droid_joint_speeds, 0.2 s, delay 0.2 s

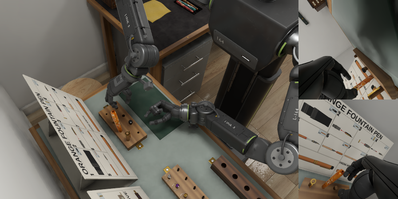R joints 118 27 -125 107 74 -69 109, 542 -108 185, -4 6 -100, 90 -43 -7, 26, tips 13 20 104, 20 59 105, 5 59 105, -9 34 55, -18 33 48. L joints 54 33 -102 115 -46 -43 17, 466 -50 78, 98 -16 -14, 16 99 0, 13, tips 12 -22 104, 13 -57 105, 6 -38 60, -8 -34 55, -17 -33 50. Torso joints 745. Base. Camera 791 344 917, -37 -45 -81, -78 63 0

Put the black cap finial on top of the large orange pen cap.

[-0.01, -0.39, -0.27, -0.19, 0.45, -0.05, 0.62, 0.67, 0.000, 0.000, 0.000, 0.000, 0.000, 0.000, 0.000, 0.000, 0.000, 0.000, 0.000, 0.000, -0.001, 0.000, 0.005, -0.09, 0.07, -0.04, 0.17, -0.03, -0.18, -0.09, 0.82, 0.000, 0.000, 0.000, 0.000, 0.000, 0.000, 0.000, 0.003, 0.005, 0.000, 0.000, 0.000, 0.000, 0.000, 0.000, 0.002, 0.000, 0.000, 0.00]
